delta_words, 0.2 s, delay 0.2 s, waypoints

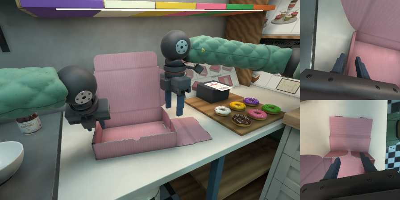R 72 254 494, 0 100 0, 45 0 -89, 57. L -190 282 441, -10 85 51, 98 0 20, 32. Base. Camera 354, -2 40 91, 100 4 0

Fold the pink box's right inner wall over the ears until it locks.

R right 20 ccw 15 open 6 L right 10 up 20 tipnear 8 tipright 2 open 5 B500500500
